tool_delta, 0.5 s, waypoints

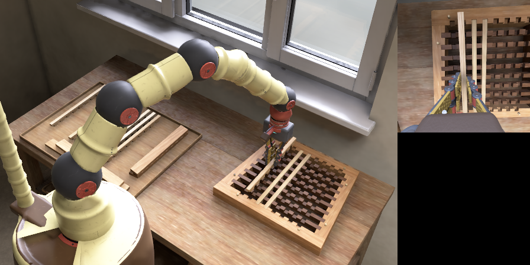R 265 1279 1231, -1 100 0, 80 1 -61, 13. Base. Camera 1388, 0 68 73, 100 0 0

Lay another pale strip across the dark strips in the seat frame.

R504506526499501500496 B500500500
